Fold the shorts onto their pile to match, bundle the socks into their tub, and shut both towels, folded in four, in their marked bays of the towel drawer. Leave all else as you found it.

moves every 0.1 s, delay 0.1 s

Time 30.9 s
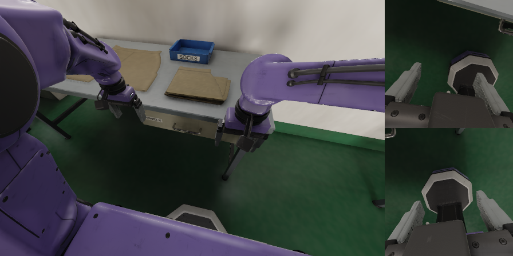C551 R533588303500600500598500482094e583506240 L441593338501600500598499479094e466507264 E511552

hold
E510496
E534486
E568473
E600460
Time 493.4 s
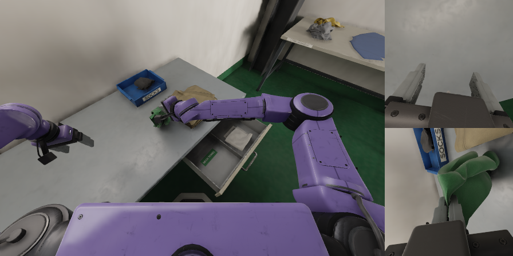C557 R467615352438555555542583463007e586576308 L389620304496599513596500528080e373562215 E500557

R529513479498500497500e528516488
R527515481498500497500
R526517481497500497500
R527520482496500496500
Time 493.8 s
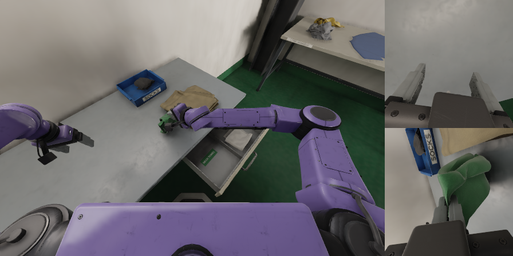C557 R477620345440558554544581462007e595581304 L389620304496599513596500528080e373562215 E500557

R527521483496500496500
R526523484496500496500
R524523485496500496500
R524524485496500495500
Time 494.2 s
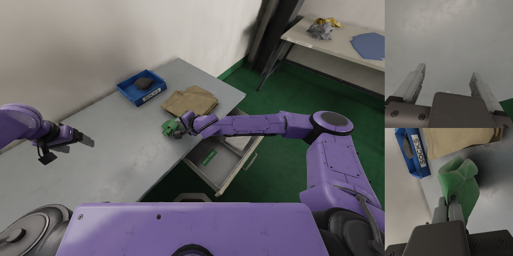C557 R486627340442563552547578459007e602582300 L389620304496599513596500528080e373562215 E500557

R524526485495500495500
R524527484495500495500
R522528485496500495500
R516520490
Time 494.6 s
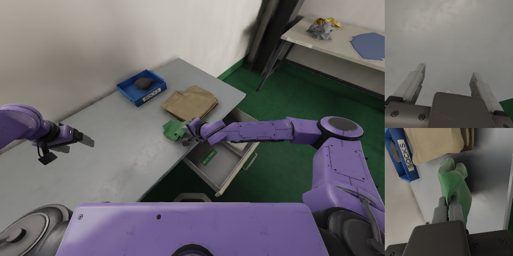C557 R494635335445568549551573455007e607584296 L389620304496599513596500528080e373562215 E500557

R509511495498500498500
hold
hold
R500500500499500499500
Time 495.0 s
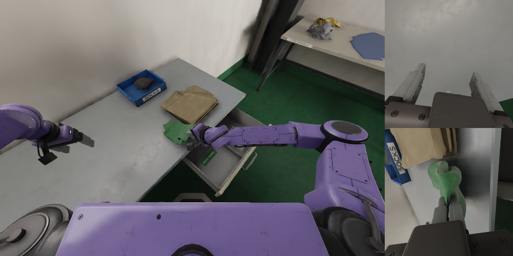C557 R497639333447570548553571454007e609584295 L389620304496599513596500528080e373562215 E500557

hold
hold
hold
L504503507500508500500
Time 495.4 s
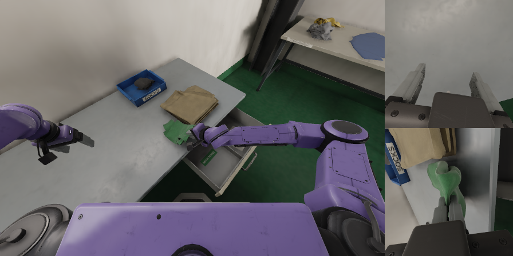C557 R497639333447570547553571453007e608584295 L389620304496599513596500528080e373562215 E500557

L509507514501515500500
L513510520501521500500
L515511522501523500500
L516511522501524500500
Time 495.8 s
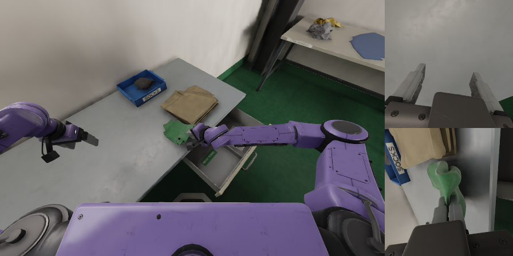C557 R497639333447570547553571453007e608584295 L392623309499599514600500509080e371564221 E500557

L517510522501524500500
L517511522501524500500
L517512523502523500500
L517513524502523500500
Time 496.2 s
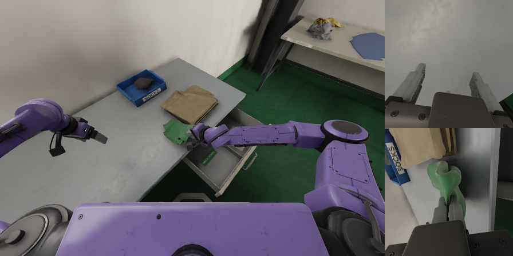C557 R497639333447570547553571453007e608584295 L398626317503599515598500481080e369568229 E500557

L517513524502523500500
L518513524501524500500
L519513524501524500500
L521513524501524500500
